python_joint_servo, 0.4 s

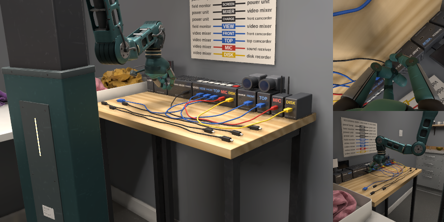R joints -7 4 103 0 -112 2, 470 49 63, 58 6 -82, 81 8 58, 18, tips 0 29 103, 10 6 153, -9 5 153. Torso joints 773. Base. Camera -724 -786 355, 79 55 -26, 56 -82 -5
arm.servo_j([-0.128, 0.068, 1.799, 0.006, -1.949, 0.030])
arm.gripper.move(0.018)
arm.move_thumb(0.000, 0.029, 0.103)
arm.move_index(0.010, 0.006, 0.153)
arm.move_middle(-0.009, 0.005, 0.153)
torso.move(0.773)
base.move(0.000, 0.000, 0.000)

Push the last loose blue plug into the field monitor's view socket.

arm.servo_j([-0.178, 0.045, 1.834, -0.024, -1.949, -0.392])
arm.gripper.move(0.017)
arm.move_thumb(0.000, 0.029, 0.106)
